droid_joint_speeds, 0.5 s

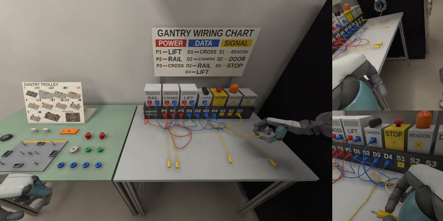R joints 78 88 -71 97 131 -42 -15, 617 -496 112, -12 55 -83, 98 19 -1, 0, tips 24 42 133, 28 70 137, 8 56 79. L joints 105 115 -97 134 122 -61 -49, 301 409 144, -22 -14 -97, -51 86 -1, 12, tips 24 -35 133, 26 -81 136, 9 -54 93. Torso joints 477. Base. Head 0 37. Camera 204 0 604, 80 0 -60, 0 -100 0

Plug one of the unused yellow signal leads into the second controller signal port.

[-0.02, 0.04, 0.03, 0.30, -1.41, 0.41, 1.84, 1.00, 0.001, 0.003, -0.001, 0.000, -0.002, -0.001, 0.000, 0.000, 0.000, 0.00, 0.00, 0.00, 0.00, 0.00, 0.00, 0.00, 0.90, 0.000, 0.000, 0.000, 0.000, 0.000, 0.000, 0.000, 0.000, 0.000, 0.000, 0.000, 0.000, 0.000, 0.00, 0.00]
